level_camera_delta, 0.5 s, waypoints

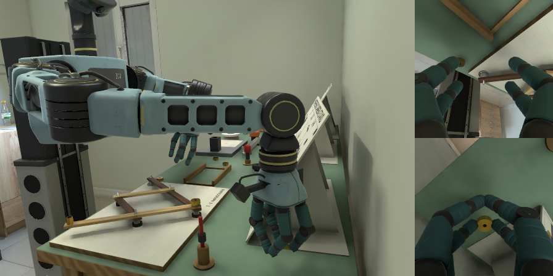R 106 281 458, 1 100 0, -54 1 84, 0, tips 19 -4 130, 19 6 131, -19 18 131, -19 -15 130. L -104 248 936, -35 93 -12, 34 0 -94, 60, tips 19 38 131, 19 -38 131, -19 -37 132, -19 38 131. Base. Camera 326, -1 20 98, 100 5 0

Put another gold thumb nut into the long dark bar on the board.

R477446499500477501500t500510495i500484492m500486495r500513494 L500500500500500500501t500500500i500500500r500500500 B500500500
